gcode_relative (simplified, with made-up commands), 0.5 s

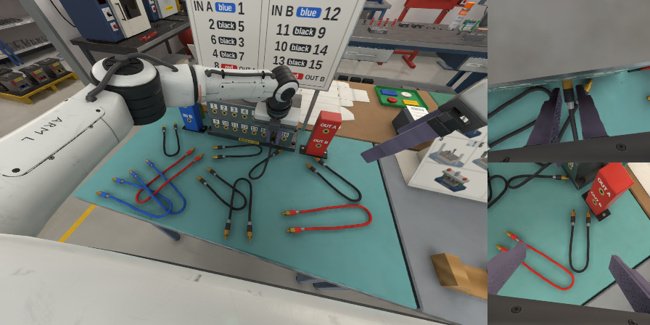R 446 -253 1106, 26 23 -94, 67 -75 0, 128. L 609 -17 923, 29 -3 -96, -11 -99 0, 23. Base. Head 10 52. Camera 144 13 1356, 61 11 -79, 17 -98 0

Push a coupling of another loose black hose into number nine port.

T2 G91 G1 X-5.0 Y1.3 Z10.5 A0.0 B0.0 C0.0 S24.9
